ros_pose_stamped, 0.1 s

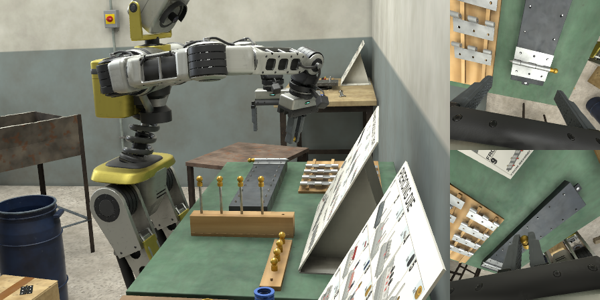R 454 -48 179, -25 11 -96, -43 -90 0, 13. L 308 275 144, 0 0 -100, -99 -17 0, 110. Base. Camera 872 -1593 511, -36 91 -22, 93 36 -5
right_pose: {position: {x: 0.4540, y: -0.0477, z: 0.1793}, orientation: {x: -0.966, y: 0.219, z: 0.134, w: 0.028}}
right_gripper: {position: 0.0130}
left_pose: {position: {x: 0.3084, y: 0.2750, z: 0.1437}, orientation: {x: -0.765, y: 0.644, z: 0.003, w: 0.000}}
left_gripper: {position: 0.1100}
base: {forward: 0.0000, left: 0.0000, turn_left: 0.000}

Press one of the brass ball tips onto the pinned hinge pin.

right_pose: {position: {x: 0.4611, y: -0.0164, z: 0.1754}, orientation: {x: -0.960, y: 0.219, z: 0.172, w: 0.041}}
right_gripper: {position: 0.0000}
left_pose: {position: {x: 0.3082, y: 0.2746, z: 0.1431}, orientation: {x: -0.765, y: 0.644, z: 0.003, w: 0.000}}
